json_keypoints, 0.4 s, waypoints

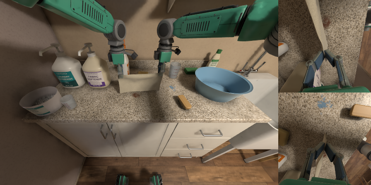R 606 -124 1052, 0 0 -100, -99 -10 0, 4. L 585 101 1051, 0 0 -100, -100 -10 0, 3. Base. Head 0 42. Camera 129 -1 1337, 74 0 -67, 0 -100 0
{"right": {"points": [606.4, -124.0, 1172.5, 618.0, -122.3, 1052.4, 594.5, -124.7, 1052.5]}, "left": {"points": [585.2, 100.7, 1171.5, 573.6, 99.8, 1051.5, 596.5, 102.0, 1051.5]}, "base": [0.0, 0.0, 0.000], "head": [0.001, 0.733]}

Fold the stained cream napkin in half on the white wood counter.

{"right": {"points": [605.6, -123.7, 1172.5, 619.3, -122.5, 1052.6, 593.1, -124.9, 1052.4]}, "left": {"points": [584.5, 100.5, 1171.2, 575.1, 100.2, 1051.2, 595.0, 102.1, 1051.3]}, "base": [0.1, -0.2, 0.000], "head": [-0.008, 0.734]}
